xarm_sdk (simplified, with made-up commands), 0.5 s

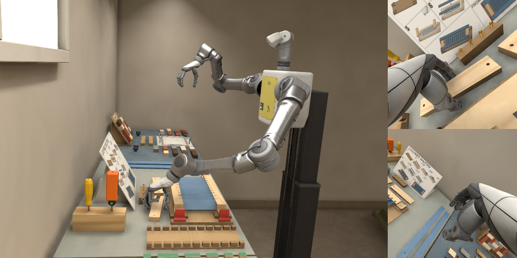R 503 -323 1366, 0 1 -100, 98 21 0, 62, tips 12 12 134, 25 90 136, 6 89 136, -11 90 131. L 684 281 860, 0 0 -100, -99 13 0, 57, tips 13 -14 134, 26 -87 136, 7 -87 135, -11 -44 71. Base. Camera 748 1664 1475, -14 -97 -18, -99 14 6
right.set_servo_cartesian([503.1, -322.9, 1365.7, 179.9, -0.3, 101.9])
right.set_gripper_position(504)
right.move_thumb(12.2, 11.8, 134.0)
right.move_index(24.9, 89.7, 135.7)
right.move_middle(6.4, 89.3, 135.7)
right.move_ring(-11.2, 90.2, 131.3)
left.set_servo_cartesian([683.7, 280.7, 859.8, 180.0, 0.1, -97.4])
left.set_gripper_position(465)
left.move_thumb(12.6, -14.1, 134.0)
left.move_index(25.7, -87.2, 135.7)
left.move_middle(7.0, -86.9, 135.5)
left.move_ring(-11.1, -43.7, 70.9)
base.move(0.0, 0.0, 0.0)

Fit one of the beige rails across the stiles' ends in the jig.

right.set_servo_cartesian([502.7, -323.0, 1365.8, 179.9, -0.2, 101.9])
right.set_gripper_position(506)
right.move_thumb(11.9, 11.9, 134.0)
right.move_index(24.9, 89.6, 135.7)
right.move_ring(-11.2, 90.1, 131.2)
left.set_servo_cartesian([683.5, 281.6, 860.2, 180.0, 0.1, -97.4])
left.set_gripper_position(375)
left.move_thumb(13.6, -20.1, 134.0)
left.move_index(25.7, -81.7, 135.7)
left.move_middle(6.9, -81.4, 135.5)
left.move_ring(-11.2, -43.9, 70.6)
